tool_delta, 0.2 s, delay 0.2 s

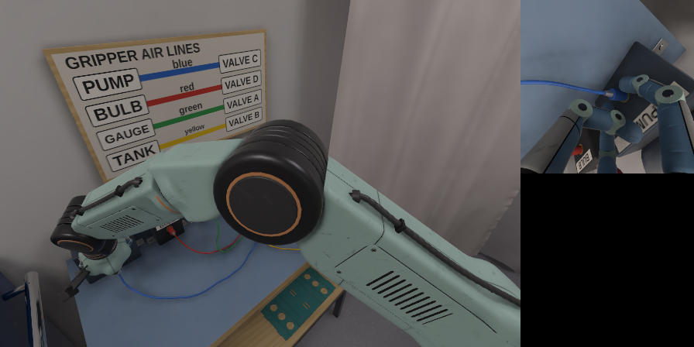R -369 513 378, -30 89 34, -58 -45 68, 36, tips 0 28 102, 22 12 146, -22 12 147. Base. Camera 564, -2 55 83, 100 3 0

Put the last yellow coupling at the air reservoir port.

R462494468500500500499t500500500i500500500m500500500
